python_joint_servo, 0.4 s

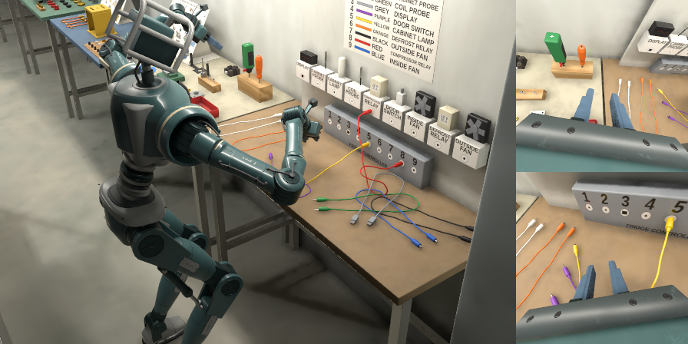R joints 55 50 -53 115 -126 64 25, 537 -155 102, 61 37 -70, 52 -85 1, 25. L joints 135 86 -104 113 -88 73 18, 468 388 303, 70 -14 -70, -20 -98 1, 30. Torso joints 328. Base. Camera -488 -1530 1021, 43 74 -53, 85 -52 -4
right.servo_j([0.955, 0.881, -0.932, 2.007, -2.192, 1.123, 0.442])
right.gripper.move(0.025)
left.servo_j([2.349, 1.493, -1.815, 1.966, -1.535, 1.277, 0.313])
left.gripper.move(0.030)
torso.move(0.328)
base.move(0.000, 0.000, 0.000)

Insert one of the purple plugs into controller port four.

right.servo_j([0.916, 0.810, -1.005, 2.012, -2.016, 1.019, 0.101])
left.servo_j([2.349, 1.492, -1.815, 1.966, -1.535, 1.278, 0.313])
